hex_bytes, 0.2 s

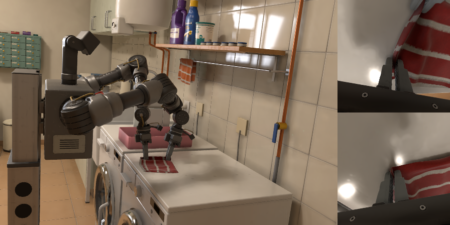R 38 509 1551, -22 96 -16, 24 -10 -96, 6. L -69 510 1541, 15 99 -9, 25 -12 -96, 8. Base. Camera 1375, 2 18 98, 100 -8 0

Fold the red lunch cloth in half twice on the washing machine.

7ED8017CF8778007E1F6681380E7D286F80780DF09800800800
